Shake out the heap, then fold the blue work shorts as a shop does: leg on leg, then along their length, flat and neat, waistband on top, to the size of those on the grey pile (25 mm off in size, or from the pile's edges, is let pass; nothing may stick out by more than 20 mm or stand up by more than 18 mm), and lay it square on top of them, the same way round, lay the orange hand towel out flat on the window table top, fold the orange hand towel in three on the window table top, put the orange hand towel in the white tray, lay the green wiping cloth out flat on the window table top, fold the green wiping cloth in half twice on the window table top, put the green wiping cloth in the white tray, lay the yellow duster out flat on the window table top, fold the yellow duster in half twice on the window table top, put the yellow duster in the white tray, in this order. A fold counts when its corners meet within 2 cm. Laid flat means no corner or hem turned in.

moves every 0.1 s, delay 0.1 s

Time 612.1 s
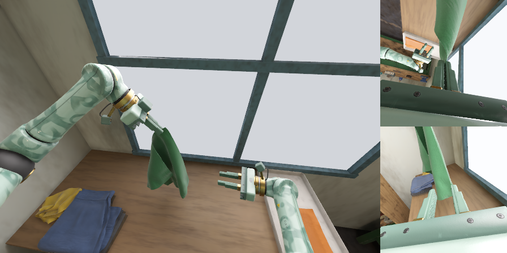C537 R531628331406516530531500595031e569616243 L478576343556582504492500600002e398565298 E508538

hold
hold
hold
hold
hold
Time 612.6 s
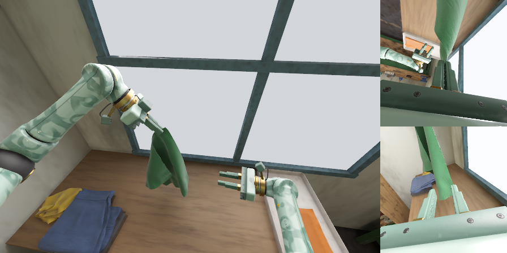C537 R531628331406516530531500595031e569616243 L478576343556582504492500600002e398565298 E508538

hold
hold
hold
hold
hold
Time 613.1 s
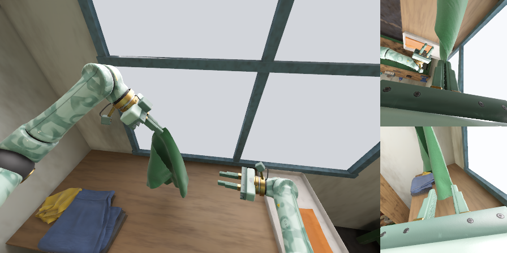C537 R531628331406516530531500595031e569616243 L478576343556582504492500600002e398565298 E508538

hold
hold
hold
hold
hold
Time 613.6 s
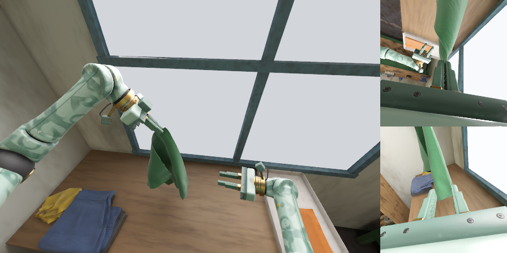C537 R531628331406516530531500595031e569616243 L478576343556582504492500600002e398565298 E508538

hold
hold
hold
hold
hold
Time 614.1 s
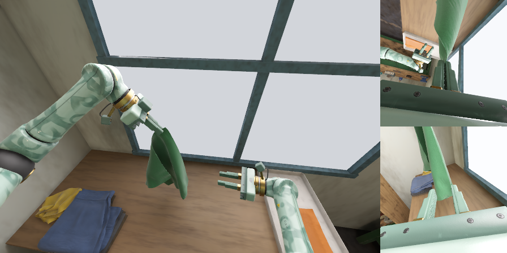C537 R531628331406516530531500595031e569616243 L478576343556582504492500600002e398565298 E508538

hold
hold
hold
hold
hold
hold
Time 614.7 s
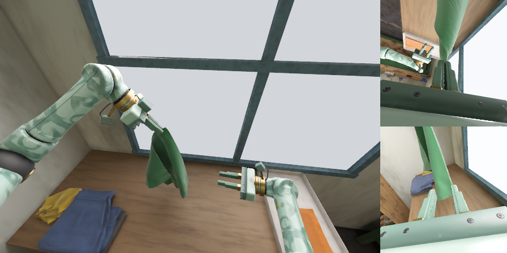C537 R531628331406516530531500595031e569616243 L478576343556582504492500600002e398565298 E508538

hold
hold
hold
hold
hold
